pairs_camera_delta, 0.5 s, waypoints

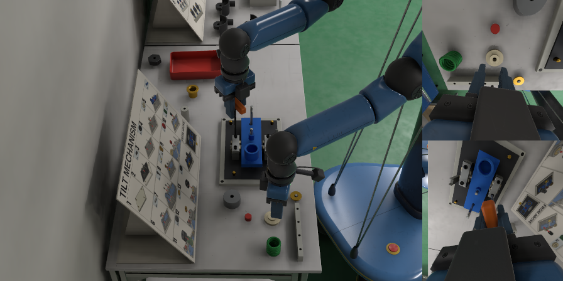R 64 -81 1604, 4 67 74, -85 41 -34, 21. L 167 168 1506, 4 68 74, 22 -72 65, 30. Base. Camera 1286, -4 -67 -74

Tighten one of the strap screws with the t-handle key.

R: position x=+0 y=+1 z=+1 rotation rx=+2.1 ry=+43.5 rz=+47.3 grip=-11 | L: position x=+0 y=+0 z=+0 | base forward=+0 left=+0 turn_left=+0.0
